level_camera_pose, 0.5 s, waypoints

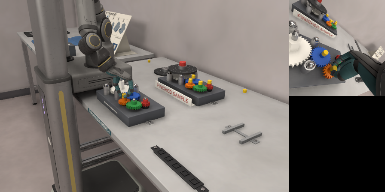R -76 373 878, 0 100 0, 100 0 -6, 7, tips 12 30 104, 20 52 105, 3 46 104. Base. Camera 457, 0 40 92, 100 0 0
R481593469500600500600500494007t500500500i500500500m500500500 B500500500

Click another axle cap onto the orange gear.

R481593469500600500600500494030t501487500i499511500m500515501
